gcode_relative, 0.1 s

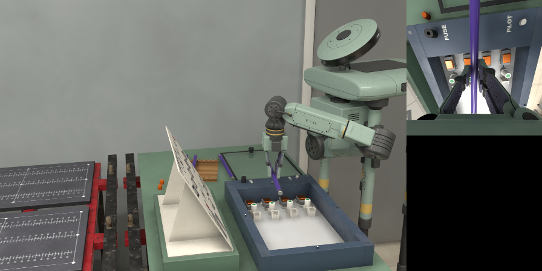R 531 116 956, -1 -4 -100, -93 37 -1, 15. Base. Camera 1448 1579 1675, -38 -87 -32, -91 41 -2

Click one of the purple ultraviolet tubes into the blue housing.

G91 G1 X-4.7 Y26.3 Z-0.9 A0.0 B0.2 C0.8 S0.1
